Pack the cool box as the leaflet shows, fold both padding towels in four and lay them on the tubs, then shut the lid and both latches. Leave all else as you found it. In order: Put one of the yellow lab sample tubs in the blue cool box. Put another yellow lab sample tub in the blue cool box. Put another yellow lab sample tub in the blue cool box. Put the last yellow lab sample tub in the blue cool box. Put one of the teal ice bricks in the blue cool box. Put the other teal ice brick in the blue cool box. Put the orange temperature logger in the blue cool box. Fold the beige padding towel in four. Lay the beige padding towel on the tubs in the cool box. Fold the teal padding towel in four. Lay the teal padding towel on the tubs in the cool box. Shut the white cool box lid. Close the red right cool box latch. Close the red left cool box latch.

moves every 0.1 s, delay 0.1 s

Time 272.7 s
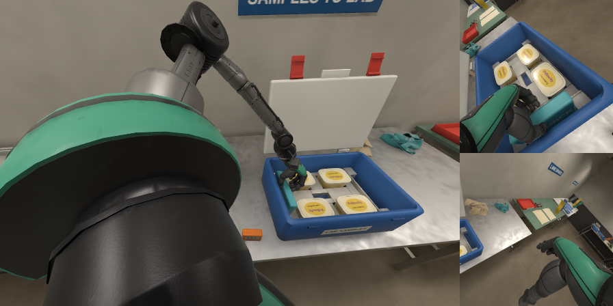C543 R644490247500600500588500547096t515488623i521606624m504606625r487607622l472604602e591498179 L553624337476596486403476502035t516477624i520428625m505428626r487427621l472427609e483510348 E562542

Lm499500500
L497497500
L498492500t499505500
L498485500
L499479500t499504500
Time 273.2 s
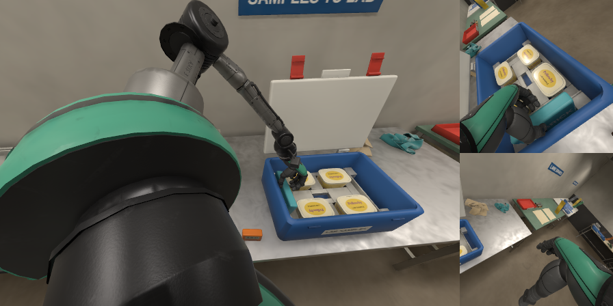C543 R644490247500600500588500547096t515488623i521606624m504606625r487607622l472604602e591498179 L553622337476596486403476502036t515479624i520428625m504428626r487427622l472425609e483509347 E562542

L501476501
L503475500t500501500
L505478500t500498500
L505484500t501497500
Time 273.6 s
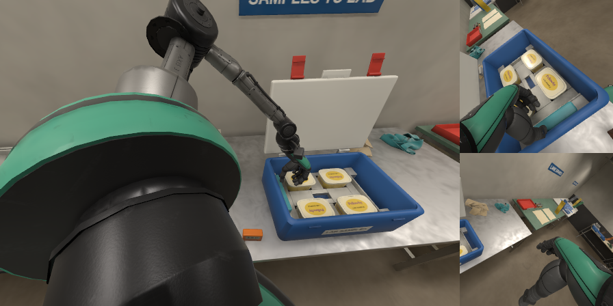C543 R644490247500600500588500547096t515488623i521606624m504606625r487607622l472604602e592498179 L554613338477596486403477501039t514482624i520428625m504428626r487427622l472425609e478506347 E562542

L503491500
hold
hold
hold
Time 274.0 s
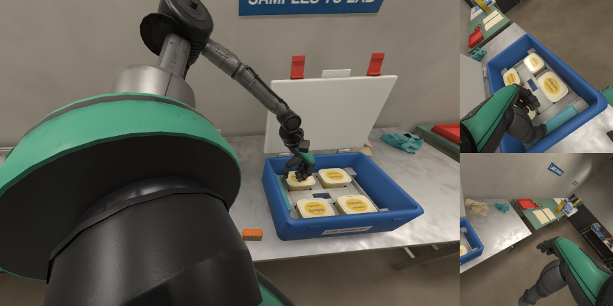C543 R644490247500600500588500547096t515488623i521606624m504606625r487607622l472604602e591498179 L555609338477596486403477501037t515479624i520428625m504428626r487427622l472425609e477505346 E562542

B501499501
B503495506
B507488516
B513481527
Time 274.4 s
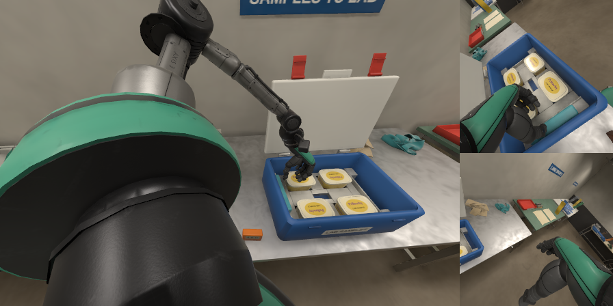C543 R644490247500600500588500547096t515488623i521606624m504606625r487607622l472604602e591498179 L555609338477596486403477501037t515479624i520428625m504428626r487427622l472425609e478505346 E562542

B518473537
B523466546
B528460555
B533456563
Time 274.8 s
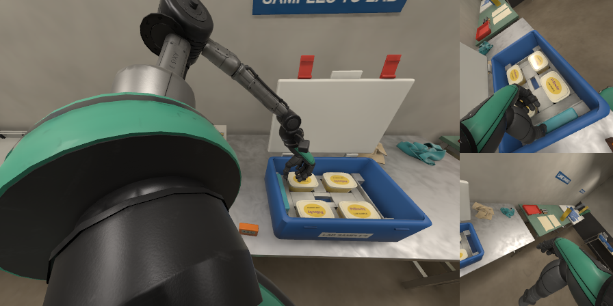C543 R644490247500600500588500547096t515488623i521606624m504606625r487607622l472604602e589498179 L555609338477596486403477501037t515479624i520428625m504428626r487427622l472425609e477505348 E562542

B536451570
B539447576
B541443581
B543442584
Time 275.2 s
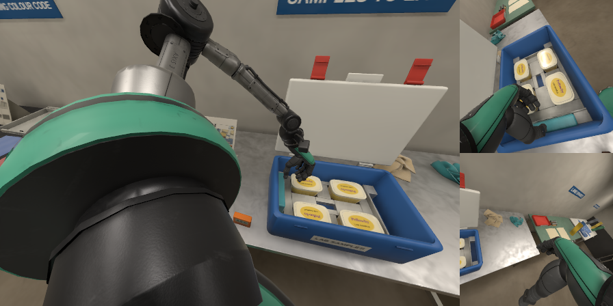C543 R644490247500600500588500547096t515488623i521606624m504606625r487607622l472604602e587498178 L555609338477596486403477501037t515479624i520428625m504428626r487427622l472425609e478505348 E562542

B544441585
B544440584
B543441583
B542443581
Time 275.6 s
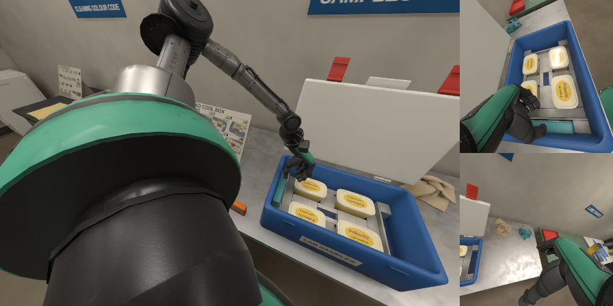C542 R644490247500600500588500547096t515488623i521606624m504606625r487607622l472604602e587498179 L555609338477596486403477501037t515479624i520428625m504428626r487427622l472425609e477505349 E562542

B540446578
B537449572
B534454565
B529459558
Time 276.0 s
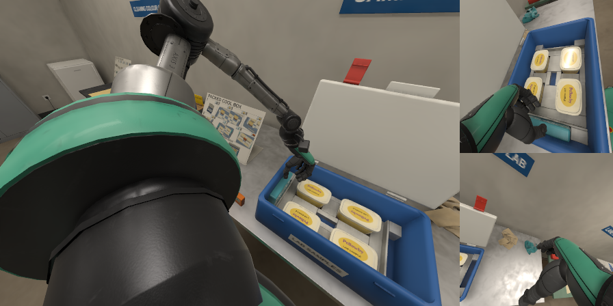C542 R644490247500600500588500547096t515488623i521606624m504606625r487607622l472604602e587498179 L555609338477596486403477501036t515479624i520428625m504428626r487427622l472425609e476505349 E562542

B524465550
B519471540
B515478530
B510486519
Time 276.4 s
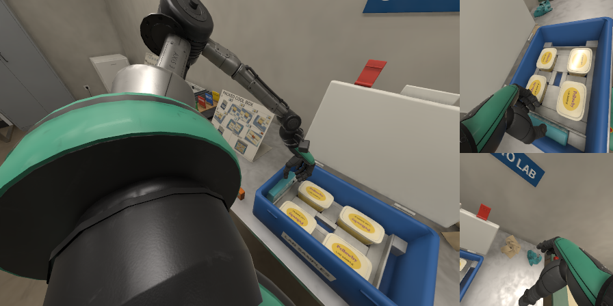C542 R644490247499600500588500547096t515488623i521606624m504606625r487607622l472604602e589498179 L555609338476596486403476501036t515479624i520428625m504428626r487427622l472425609e476505347 E562542

B504493509
hold
hold
hold
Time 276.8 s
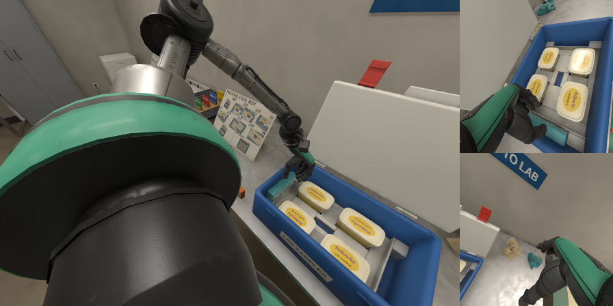C543 R644490247500600500588500547096t515488623i521606624m504606625r487607622l472604602e591498179 L555609338476596486403476501036t515479624i520428625m504428626r487427622l472425609e476505346 E562542

hold
hold
hold
hold
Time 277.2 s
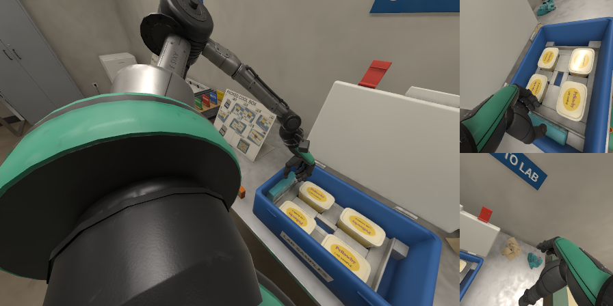C543 R644490247500600500588500547096t515488623i521606624m504606625r487607622l472604602e591498179 L555609338477596486403477501036t515479624i520428625m504428626r487427622l472425609e477505346 E562542

hold
E499500
E484498
E455494
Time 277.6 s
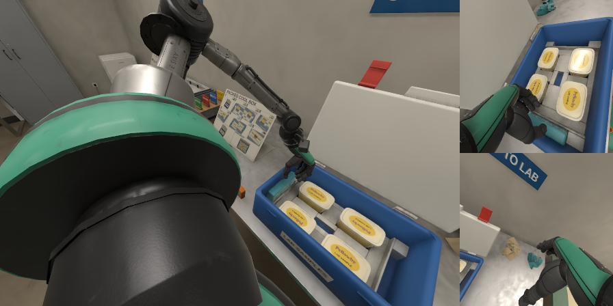C543 R644490247500600500588500548096t515488623i521606624m504606625r487607622l472604602e592498179 L555609338477596486403477501036t515479624i520428625m504428626r487427622l472425609e477505346 E562542

E424489
E405486
E409486
E435490
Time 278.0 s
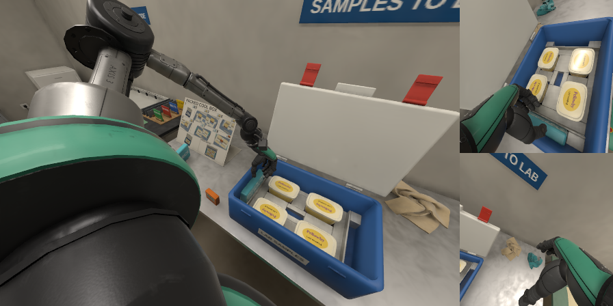C540 R632491287500600500571500571096t515488623i521606624m504606625r487607622l472604602e602498207 L521610349482596480407477473036t515479624i520428625m504428626r487427622l472425609e444506334 E545540

hold
hold
hold
hold
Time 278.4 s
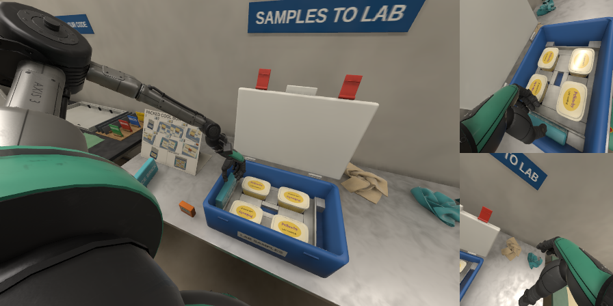C539 R621491309500600500557500582096t515488623i521606624m504606625r487607622l472604602e604499225 L501610350485596477412477458036t515479624i520428625m504428626r487427622l472425609e427506322 E535538

hold
hold
L498498502501496500500t500502500i501497500m500497499r500498500l500498500
L495495504501492499500t500507500i501492500m500492499r500492500l500492500
L491492507502488499500t500509500i500490500m500490500r500490499l501493500
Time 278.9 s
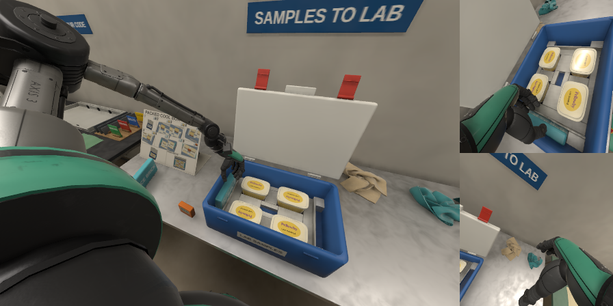C539 R620491309500600500557500582096t515488623i521606624m504606625r487607622l472604602e604499225 L500610351486596477414477454039t515480624i521426625m504427625r487426622l472424609e427505322 E535538

L488491509502484499500
L486490511502482500500l500497500
L484490510502482500500l499497500
L483490510503483500500e510476487
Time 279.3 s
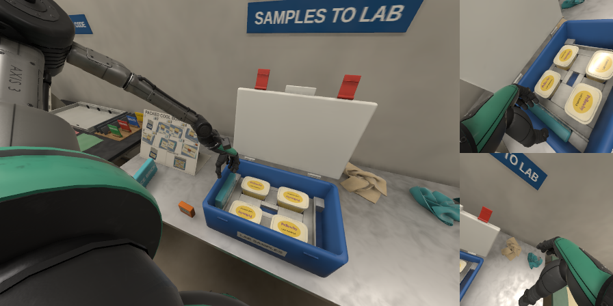C539 R620491309500600500557500582096t515488623i521606624m504606625r487607622l472604602e604499225 L495606355493597477426479435055t515488624i521418625m504418625r487417621l473417609e428498318 E535538

L483492509503482499500l500499500e512477487
L482493510503482499500e520476488
L481493509502482499500e529474488
L482493509502484500500e520482490
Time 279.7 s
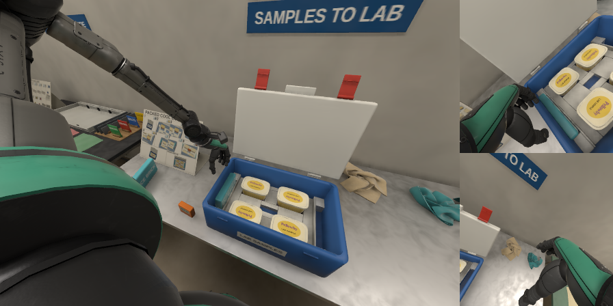C539 R620491309500600500557500582096t515488623i521606624m504606625r487607622l472604602e604499225 L488603359500598481445484418056t515488624i521418625m504418625r487417621l473415609e433488313 E535538

L484494509502485500500e497494493
L483495510502484499500e472507495
L480495510502482499500e458515494
L478496509503482499500e456519493
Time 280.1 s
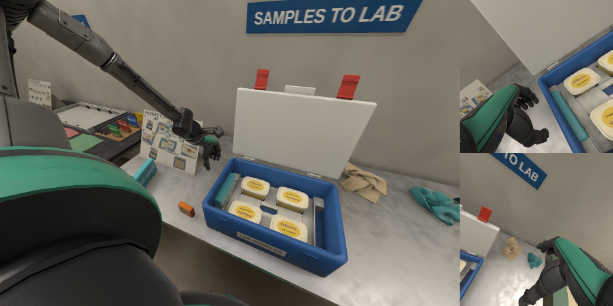C539 R620492309499600500557500582096t515488623i521606624m504606625r487607622l472604602e604499225 L481600363505599484465487407056t515488624i521418625m504418625r487417621l473415609e433485310 E535538

L478497509503482499500e465518493
L479498509503482500500
L478499509502482500500
L477500509502482500500
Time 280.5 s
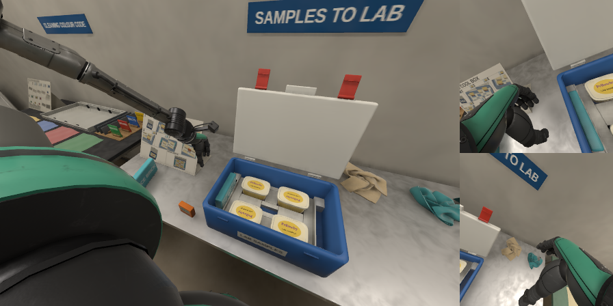C539 R620491309500600500557500582096t515488623i521606624m504606625r487607622l472604602e604499225 L472599367509599490490491401056t515488624i521418625m504418625r487417621l473415609e419491307 E535538

L475501510501482500500
L473502509500482501500
L471501509500482501500e498499498
L470502509501482501500e498499498
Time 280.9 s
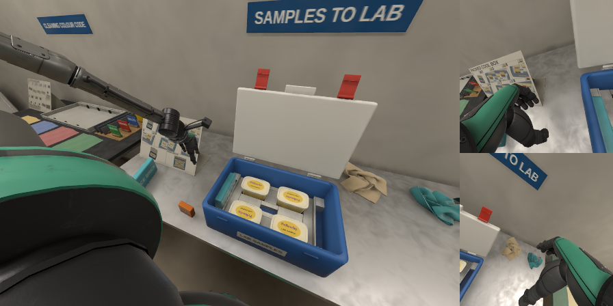C539 R620491309500600500557500582096t515488623i521606624m504606625r487607622l472604602e604499225 L461600371512599493516492402056t515488624i521418625m504418625r487417621l473415609e414494305 E535538

L470502509501482501500e498500499
L470502508501482501500
L470501508501482501500
L468502507501482501500
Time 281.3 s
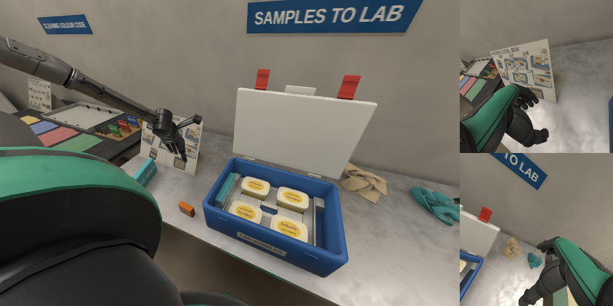C539 R620491309500600500557500582096t515488623i521606624m504606625r487607622l472604602e604499225 L449601375512599498541493409056t515488624i521418625m504418625r487417621l473415609e413494304 E535538

L465503507500482501500
L465504507500482501500e500502501
L465505508501482501500e500503503
L465505509501482501500e499505504
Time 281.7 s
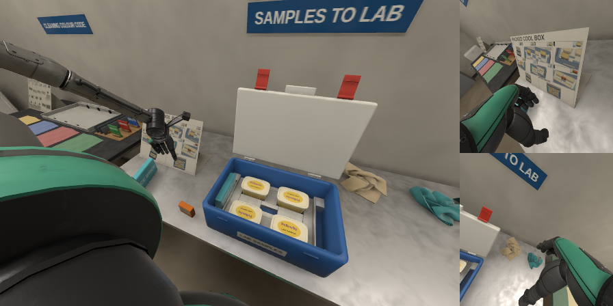C539 R620491309500600500557500582096t515488623i521606624m504606625r487607622l472604602e604499225 L435602378511599501563494422056t515488624i521418625m504418625r487417621l473415609e412495304 E535538

L465504509501482500500e498506504
L464505508501482500500
L464506507501482501500
L464506508500482501500
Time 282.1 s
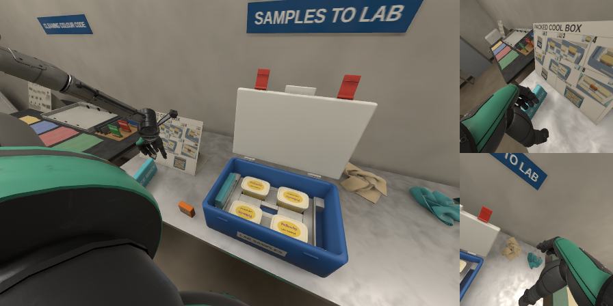C539 R620491309500600500557500582096t515488623i521606624m504606625r487607622l472604602e604499225 L420604381510599506581495441056t515488624i521418625m504418625r487417621l473415609e411497305 E535538

L464507510500482501500
L463511510501482501500
L461516510501483501500e496521510
L461523510500484501500e495528511
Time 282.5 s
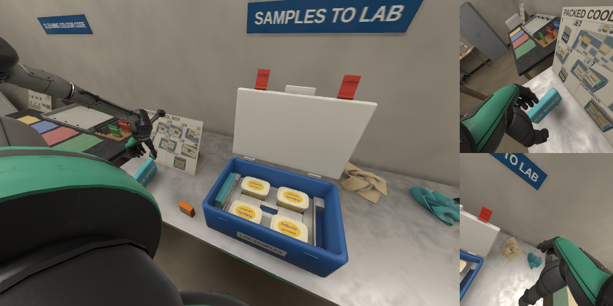C539 R620491309500600500557500582096t515488623i521606624m504606625r487607622l472604602e604499225 L405608385508599508593496464056t515488624i521418625m504418625r487417621l473415609e409504308 E535538

L463529510500486500500
L469529508500488500500
L475523507501491501500
L484514504501494501500
